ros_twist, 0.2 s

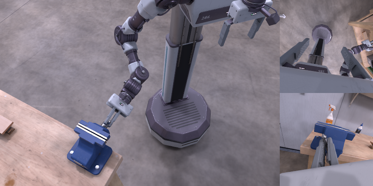R 343 -560 973, 71 -71 0, -62 -62 49, 9. L 307 -39 1281, 0 0 -100, 0 -100 0, 104. Camera 757 -499 1803, -54 12 -84, 28 96 -4

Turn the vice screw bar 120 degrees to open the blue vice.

right_twist: {linear: {x: 0.001, y: 0.001, z: -0.001}, angular: {x: 0.00, y: 0.00, z: 0.00}}
right_gripper: {position: 0.030}
left_twist: {linear: {x: 0.000, y: 0.002, z: 0.000}, angular: {x: 0.00, y: 0.00, z: 0.00}}
left_gripper: {position: 0.104}
